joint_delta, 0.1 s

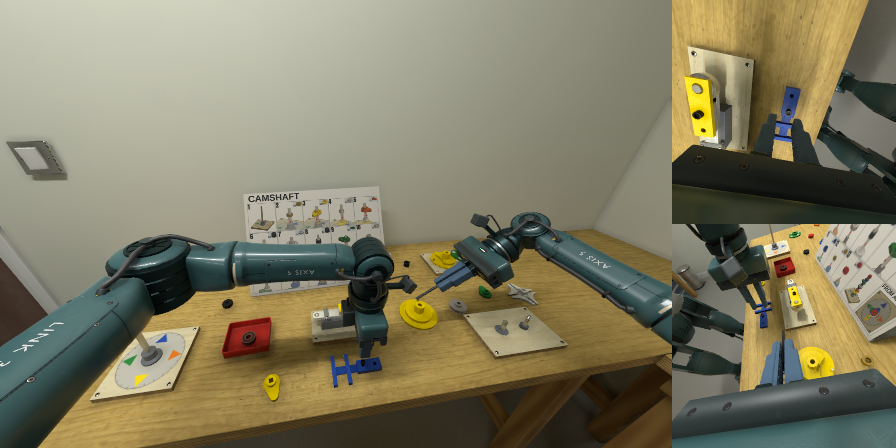R joints 65 54 -58 74 -53 88 -80, 500 -242 964, -12 81 -58, 99 14 -1, 4. L joints 87 5 -93 89 -93 87 -1, 411 -60 886, 0 0 -100, -100 -10 0, 22. Torso joints 354. Base. Camera 121 -1 1311, 89 -1 -46, -1 -100 0

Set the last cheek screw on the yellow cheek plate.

R500500500500500500500496 L484498487505484486523500 B500500500
